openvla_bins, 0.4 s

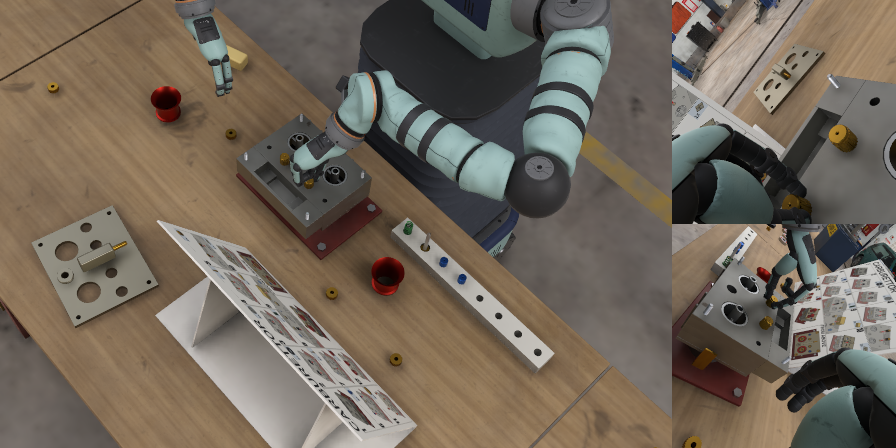R -202 -256 1501, -5 50 86, 38 81 -45, 54, tips 13 6 105, 18 73 105, 3 72 105. L -46 -76 1465, -6 50 86, 87 -40 29, 1, tips 11 -29 105, 19 -47 105, 5 -37 60. Base. Camera 2143, 6 -50 -86

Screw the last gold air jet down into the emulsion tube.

128 128 128 128 128 128 172 128 128 128 128 128 128 128 128 128 128 128 128 128 128 128 5 120 139 131 135 117 132 128 128 128 128 128 128
